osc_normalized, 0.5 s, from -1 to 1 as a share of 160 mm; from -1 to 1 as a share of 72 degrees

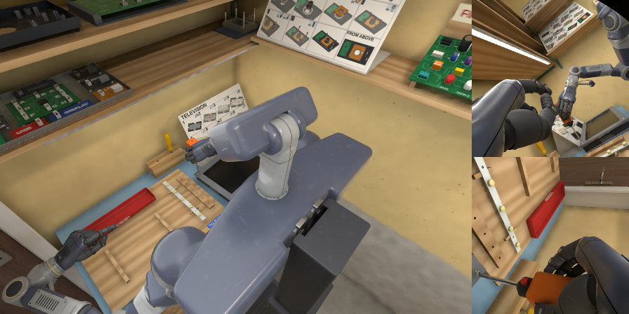R 539 -158 1008, 72 -5 -69, 0 100 -7, 36, tips 13 20 124, 21 70 125, 4 71 125, -12 70 121, -28 70 109. L 425 306 1044, 2 -84 -54, -1 54 -84, 0, tips 33 -78 95, 28 -109 122, 5 -40 64, -10 -37 59, -22 -38 55. Base. Camera -147 290 1828, 49 -50 -72, -72 -70 -1

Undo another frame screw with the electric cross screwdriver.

[-0.003, -0.001, 0.009, 0.000, 0.000, 0.000, 0.57, 0.000, 0.000, 0.000, 0.000, 0.000, 0.000, 0.000, 0.000, 0.000, 0.000, 0.000, 0.000, 0.000, 0.000, 0.000, 0.000, 0.000, 0.000, 0.000, 0.000, 0.000, 1.00, 0.000, 0.000, 0.000, 0.000, 0.000, 0.000, 0.000, 0.000, 0.000, 0.000, 0.000, 0.000, 0.000, 0.000, 0.000, 0.000, 0.000, 0.000]
